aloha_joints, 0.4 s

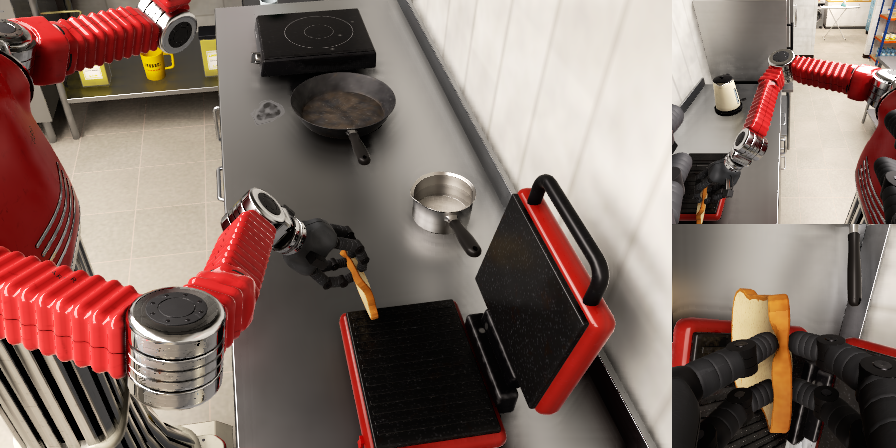R joints 93 35 -110 113 -143 58 -98, 577 -77 1075, 67 20 -72, 68 22 70, 5, tips 18 -11 146, 18 10 146, -18 10 146, -18 -11 145. L joints 68 42 -1 115 -53 86 -95, 325 168 1535, 0 -97 -24, -100 0 -3, 126, tips 18 74 147, 18 -74 147, -18 -74 147, -18 74 147. Torso joints 581. Camera 431 -860 1909, 11 72 -68, 99 -15 0
[1.192, 0.729, -0.023, 2.014, -0.917, 1.510, -1.661, 1.00, 0.018, 0.074, 0.147, 0.018, -0.074, 0.147, -0.018, -0.074, 0.147, -0.018, 0.074, 0.147, 1.617, 0.611, -1.924, 1.977, -2.496, 1.009, -1.703, 0.04, 0.018, -0.011, 0.146, 0.018, 0.010, 0.146, -0.018, 0.010, 0.146, -0.018, -0.011, 0.145, 0.581]

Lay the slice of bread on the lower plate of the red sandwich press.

[1.199, 0.728, -0.025, 2.009, -0.916, 1.511, -1.659, 1.00, 0.018, 0.074, 0.147, 0.018, -0.074, 0.147, -0.018, -0.074, 0.147, -0.018, 0.074, 0.147, 1.655, 0.707, -1.976, 1.795, -2.390, 0.798, -1.883, 0.02, 0.018, -0.011, 0.146, 0.018, 0.009, 0.145, -0.018, 0.009, 0.145, -0.018, -0.011, 0.146, 0.579]
